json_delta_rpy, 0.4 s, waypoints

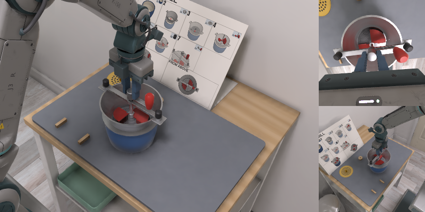R 517 59 196, 0 0 -100, -3 -100 0, 23. Base. Camera -14 -419 857, 58 41 -71, 62 -78 5

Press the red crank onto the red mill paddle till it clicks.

{"arm": {"position": {"x": 0.1, "y": 0.2, "z": -0.2}, "grip": 0.46}}
